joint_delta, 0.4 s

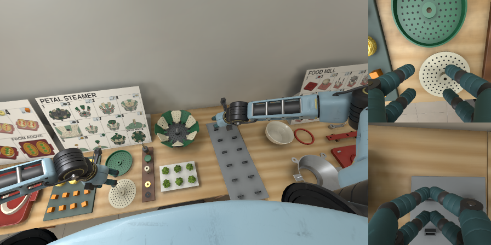R joints 83 56 -121 109 -136 46 -17, 484 -245 94, 41 2 -91, 6 -100 1, 0, tips 18 -5 131, 19 6 132, -19 6 131, -19 -5 131. L joints 65 80 -108 132 -125 64 -33, 281 279 93, 0 0 -100, -9 -100 0, 37, tips 19 27 131, 19 -27 131, -19 -27 131, -19 26 131. Torso joints 837. Base. Head -9 57. Camera 122 -11 703, 53 -8 -84, -15 -99 0

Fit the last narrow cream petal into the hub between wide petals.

R429450491423421453579500t500506497i500490495m500491496r500509496 L427468456529365483602500t500500500i500499500m500499500r500500500 B500500500 E500500
